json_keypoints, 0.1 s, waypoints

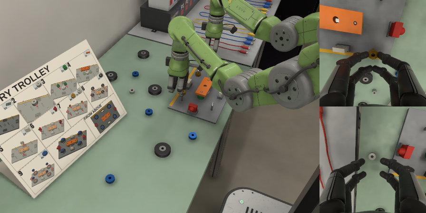R 474 -365 55, 1 0 -100, -18 98 0, 34, tips 18 -25 146, 18 25 146, -18 25 147, -18 -25 147. L 503 -69 57, 0 0 -100, -13 99 0, 16, tips 18 16 146, 18 -16 146, -18 -6 143, -18 6 143. Base. Camera 197 725 785, 31 -65 -69, -90 -44 0
{"right": {"points": [473.4, -366.0, 175.3, 479.0, -392.2, 55.2, 469.4, -338.7, 55.4], "thumb": [18.3, -25.1, 146.3], "index": [18.4, 25.3, 146.4], "middle": [-18.4, 25.0, 146.6], "ring": [-18.4, -24.7, 146.7]}, "left": {"points": [503.2, -69.0, 177.0, 501.0, -50.8, 57.0, 505.5, -86.8, 56.9], "thumb": [18.3, 16.3, 146.4], "index": [18.4, -16.0, 146.4], "middle": [-18.4, -6.3, 143.0], "ring": [-18.4, 6.2, 142.9]}, "base": [0.0, 0.0, 0.000]}

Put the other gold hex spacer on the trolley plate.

{"right": {"points": [474.1, -365.1, 175.3, 478.9, -392.4, 55.4, 469.5, -338.4, 55.3], "thumb": [18.3, -25.4, 146.1], "index": [18.4, 25.7, 146.5], "middle": [-18.4, 24.6, 146.7], "ring": [-18.4, -24.1, 146.0]}, "left": {"points": [503.2, -69.0, 171.0, 501.9, -57.8, 51.0, 504.6, -79.8, 51.0], "thumb": [18.3, 5.0, 141.4], "index": [18.4, 0.8, 139.1], "middle": [-18.4, -1.4, 141.0], "ring": [-18.4, 1.3, 140.9]}, "base": [0.3, 0.0, 0.000]}
